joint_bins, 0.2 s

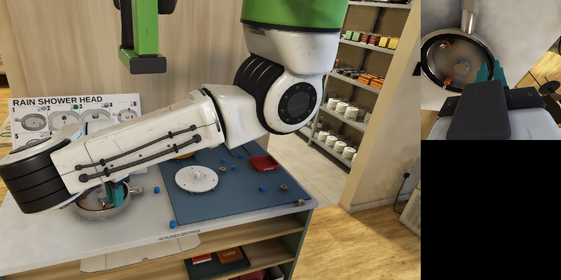R joints -85 73 107 95 -73 -78 47, 681 232 897, -5 -3 -100, -87 -48 6, 16. Torso joints 533. Base. Camera -5 287 1463, 78 -41 -47, -43 -90 7

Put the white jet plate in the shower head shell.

128 131 127 131 125 127 126 57 128 128 128 128
